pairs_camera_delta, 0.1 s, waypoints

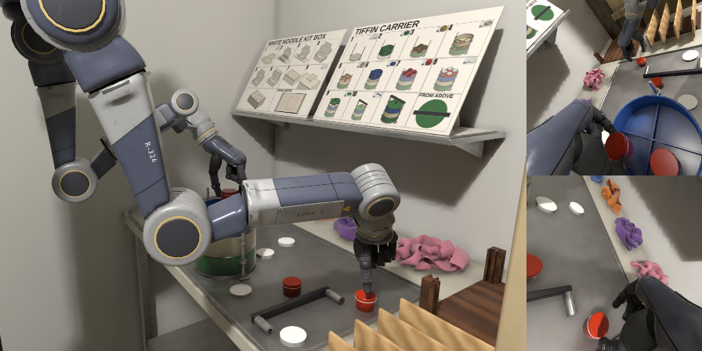R 204 201 763, 8 97 21, 28 -22 93, 30, tips 15 16 124, 15 78 125, 6 43 75, -10 40 66, -22 39 60. L -83 40 955, -1 97 23, -98 -5 19, 21, tips 16 -22 124, 15 -70 125, 6 -45 63, -10 -42 56, -22 -42 51. Base. Camera 1240, 0 -97 -23

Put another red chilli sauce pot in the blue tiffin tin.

R: position x=-1 y=+16 z=+4 grip=+5 thumb thumb_x=+0 thumb_y=-3 thumb_z=+0 index index_x=+0 index_y=+3 index_z=+0 middle middle_x=+0 middle_y=+0 middle_z=-1 ring ring_x=+0 ring_y=+1 ring_z=-1 little little_x=+0 little_y=+1 little_z=-1 | L: position x=+1 y=+20 z=+4 grip=-15 thumb thumb_x=+0 thumb_y=-15 thumb_z=-3 index index_x=+3 index_y=+14 index_z=-3 middle middle_x=+0 middle_y=+0 middle_z=+0 ring ring_x=+0 ring_y=+0 ring_z=+0 little little_x=+0 little_y=+0 little_z=+0 | base forward=+1 left=+0 turn_left=+0.0
